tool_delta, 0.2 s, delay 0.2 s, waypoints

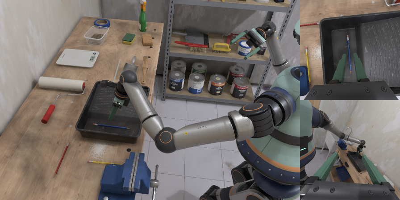R 417 618 1033, -74 12 -66, -64 -42 64, 80. L -137 849 836, -34 94 5, 14 -1 99, 22. Camera 925, 2 67 74, 100 -4 0

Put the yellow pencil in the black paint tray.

R500500500 L512444447500500498500
